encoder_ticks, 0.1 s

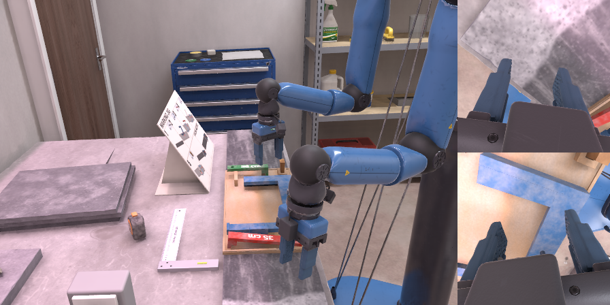R joints -13 -1 110 0 -109 79, 412 -138 148, 0 -1 -100, -91 -42 1, 66. L joints 23 4 103 0 -100 6, 453 370 143, 11 4 -99, 47 -88 2, 48. Torso joints 785. Base. Camera 625 996 689, -7 -91 -41, -99 9 -5
1895,2034,3296,2045,810,2944,66,2306,2093,3214,2051,914,2113,48,785,0,0,2048

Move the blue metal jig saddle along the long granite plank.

1829,2029,3291,2046,826,3114,66,2305,2093,3214,2050,914,2113,48,785,0,0,2048
